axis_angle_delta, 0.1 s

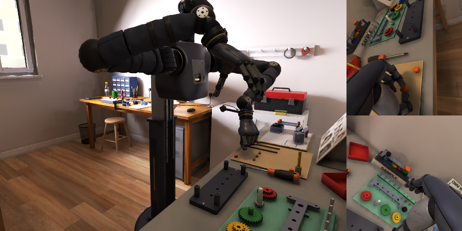R 448 -377 314, 0 0 -100, 100 0 0, 96, tips 15 -12 123, 21 106 124, 4 106 125, -13 107 122, -28 104 102. L 374 -34 27, 2 -3 -100, -51 86 -4, 3, tips 18 -33 106, 18 -58 109, 6 -44 64, -9 -41 57, -21 -40 52. Base. Camera 646 -942 388, -57 79 -22, 81 59 0

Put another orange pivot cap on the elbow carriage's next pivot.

right position: 0.0 0.1 0.0; thumb: 0.0 0.0 0.0
left position: 1.8 4.7 2.1; rotation: 0.00 0.00 1.00 5.0; gripper: 0.0; thumb: 0.0 -0.3 -0.2; index: 0.1 0.6 -0.3; middle: 0.0 -0.1 -0.1; ring: -0.1 -0.1 -0.1; little: 0.0 0.0 0.0
